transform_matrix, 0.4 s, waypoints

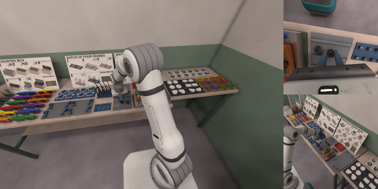R 534 211 38, 0 0 -100, -22 98 0, 24. Base. Camera 4 136 616, 70 -12 -70, -17 -99 0
matrix: -0.975 -0.221 -0.004 0.534 -0.221 0.975 0.000 0.211 0.004 0.001 -1.000 0.038; gripper: 0.024
base: 0.000 0.000 0.000

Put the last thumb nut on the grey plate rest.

matrix: -0.988 -0.157 -0.005 0.534 -0.157 0.988 0.000 0.211 0.005 0.001 -1.000 0.023; gripper: 0.018
